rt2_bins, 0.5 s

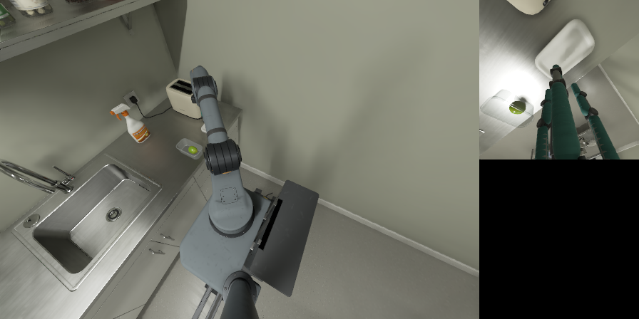R 515 -484 102, 0 0 -100, 0 -100 0, 57. Base. Camera -27 105 847, 25 -47 -85, -88 -47 0

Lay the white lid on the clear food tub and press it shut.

0 128 128 128 128 128 128 141 128 70 128
